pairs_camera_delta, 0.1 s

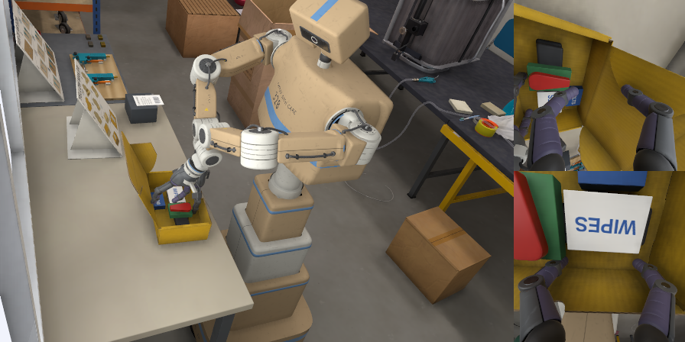R -234 99 1603, -27 75 60, -31 -66 69, 99, tips 0 -56 145, 0 60 145. L -286 90 1415, -63 62 48, -62 -2 -78, 66, tips 0 42 146, 0 -41 147. Base. Camera 1942, 21 -75 -62

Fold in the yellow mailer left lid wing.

R: position x=-3 y=+9 z=+11 rotation rx=+0.1 ry=-0.1 rz=+0.0 grip=-15 thumb thumb_x=+0 thumb_y=+3 thumb_z=+1 index index_x=+0 index_y=-7 index_z=+2 | L: position x=+0 y=+2 z=+1 rotation rx=+0.1 ry=+0.9 rz=-0.2 grip=+3 thumb thumb_x=+0 thumb_y=+3 thumb_z=+1 index index_x=+0 index_y=+0 index_z=+0 | base forward=+0 left=+0 turn_left=+0.0
